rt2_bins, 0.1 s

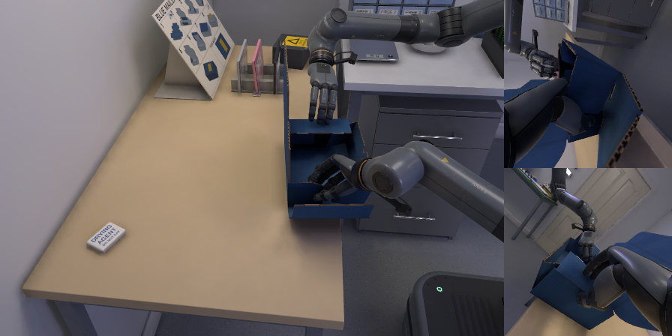R 582 -103 90, 7 43 -90, -13 90 42, 37, tips 17 20 123, 26 72 125, 6 74 125, -15 74 121. L 577 130 38, 70 3 -72, -5 100 0, 0, tips 17 -38 123, 24 -52 125, 6 -50 124, -13 -49 121. Base. Camera 588 865 699, 14 -76 -63, -99 -16 -3

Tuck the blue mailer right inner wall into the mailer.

0 128 128 125 128 128 128 164 128 128 128 128 128 128 128 128 128 128 128 128 128 127 127 128 128 128 255 128 128 128 128 128 128 128 128 128 128 128 128 128 128 128
